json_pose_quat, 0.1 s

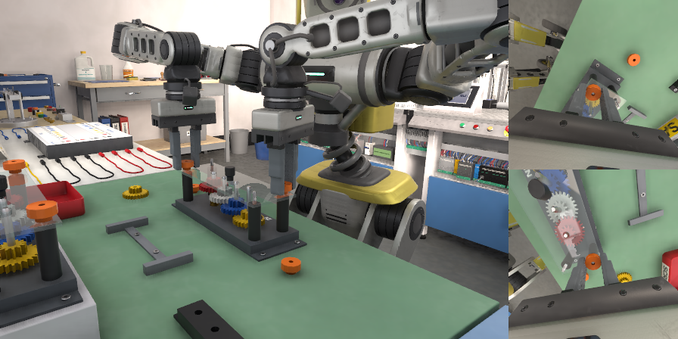R 354 -109 96, 0 0 -100, 96 -27 0, 26. L 340 122 96, 0 0 -100, 99 17 0, 26. Base. Camera 817 516 285, -70 -67 -26, -69 72 0
{"right": {"position": [0.354, -0.109, 0.096], "rotation": [0.001, -0.795, -0.606, 0.000], "gripper": 0.026}, "left": {"position": [0.340, 0.122, 0.096], "rotation": [0.000, -0.645, -0.764, 0.000], "gripper": 0.026}, "base": [0.000, 0.000, 0.000]}

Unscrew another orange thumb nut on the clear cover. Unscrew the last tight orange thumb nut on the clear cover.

{"right": {"position": [0.354, -0.108, 0.097], "rotation": [0.001, -0.629, -0.778, 0.000], "gripper": 0.000}, "left": {"position": [0.340, 0.122, 0.097], "rotation": [0.000, -0.453, -0.892, 0.000], "gripper": 0.000}}
